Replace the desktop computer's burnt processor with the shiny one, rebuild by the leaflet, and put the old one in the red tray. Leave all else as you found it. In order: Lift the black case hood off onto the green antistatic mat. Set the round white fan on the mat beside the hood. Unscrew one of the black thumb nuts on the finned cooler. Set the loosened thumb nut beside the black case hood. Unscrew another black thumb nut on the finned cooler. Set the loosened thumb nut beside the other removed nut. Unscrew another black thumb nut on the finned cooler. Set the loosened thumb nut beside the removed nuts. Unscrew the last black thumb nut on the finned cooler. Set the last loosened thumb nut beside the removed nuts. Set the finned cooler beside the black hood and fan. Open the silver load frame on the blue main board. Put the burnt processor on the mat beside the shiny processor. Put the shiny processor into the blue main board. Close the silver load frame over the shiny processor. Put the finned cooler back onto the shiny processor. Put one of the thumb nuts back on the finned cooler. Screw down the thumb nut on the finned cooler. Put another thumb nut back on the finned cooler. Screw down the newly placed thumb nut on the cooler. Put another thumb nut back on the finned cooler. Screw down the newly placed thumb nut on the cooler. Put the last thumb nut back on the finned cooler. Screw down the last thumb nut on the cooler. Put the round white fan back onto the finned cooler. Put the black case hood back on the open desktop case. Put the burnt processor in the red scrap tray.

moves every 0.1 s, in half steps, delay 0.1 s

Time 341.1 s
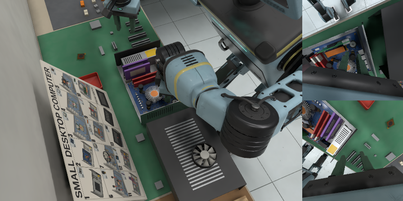C559 R471675430501600500403501526043e475627507 L509699372500600500501500400023e545621307

L499500499500380500500
L500498500500380500500e503474511
L500500500500380500500
L500500500500380500500e502474513
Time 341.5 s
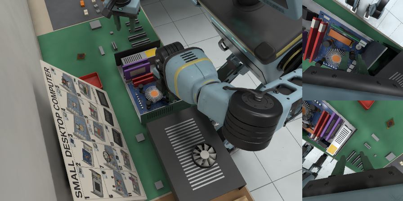C559 R471675430501600500403501526043e475627507 L509699372500600500579500438023e545616310

L500500500500388500500
L500500500500428500500
hold
hold
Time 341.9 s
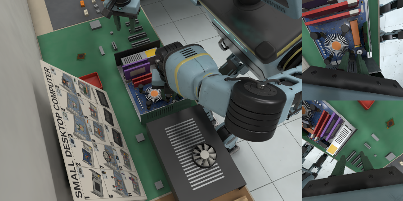C559 R471675430501600500403501526043e475627507 L509700372500600500600500499023e546613311

L500500500499500501500
hold
L500500500500500500500
L500500500500502500491
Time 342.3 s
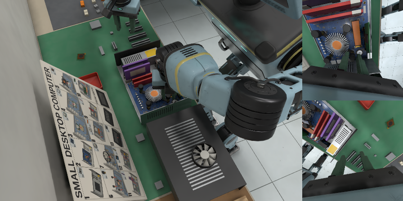C559 R471675430501600500403501526043e475627507 L509700372500600500600500499023e545613312

L499500499500516500500
L500500500500538500500
L501500499501572499500e500514492
L503500500501602499500
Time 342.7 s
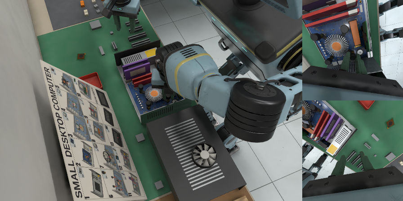C559 R471675430501600500403501526043e475627507 L509700372500600500598500479017e545615310

L503500500500618500496e499524486
L503500500500622500500
L503500500500622500500e498522490
L503500500500620500500
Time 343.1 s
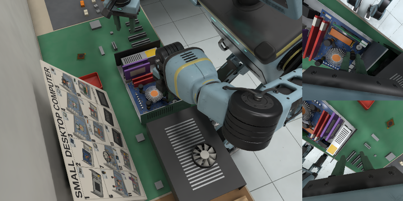C559 R471675430501600500403501526043e475627507 L509700372500600500548500412017e545620308

L503500500500620500500e498520493
L503500500500620500500
L503500500500620500500e500514494
L503500500500622500500
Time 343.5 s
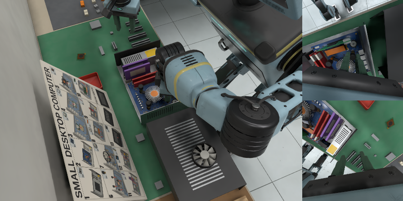C559 R471675430501600500403501526043e475627507 L509700372500600500462500407017e545624306

L501500499499622499500
L503500497499620499500e498516496
L501500499500620500500
L501500499500620500500e500510497
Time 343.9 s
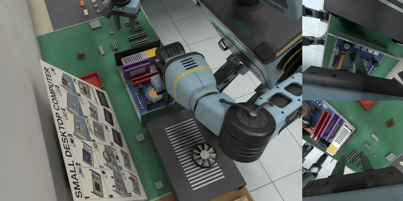C559 R471675430501600500403501526043e475627507 L509700372500600500404500472017e544628305

L501500499500620500500
L501500499500620500500
L501500499500620500500e500508497
L501500499500622500500
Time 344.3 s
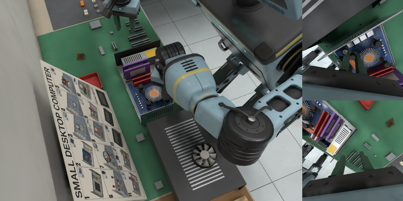C559 R471675430501600500403501526043e475628507 L509700372500600500418500557017e544631305

L501500499500620500500
L501500499500620500500e500512497
L501502499500622500500
L501502499500622500500e501508496
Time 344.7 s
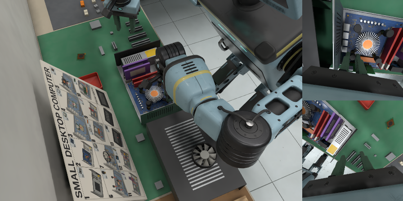C559 R471675430501600500403501526043e475627507 L509700372500600500493500600017e544633304

L501502499500622500500
L501502499500612500500
L501502499500570500500e500502500
L501502499500526500500
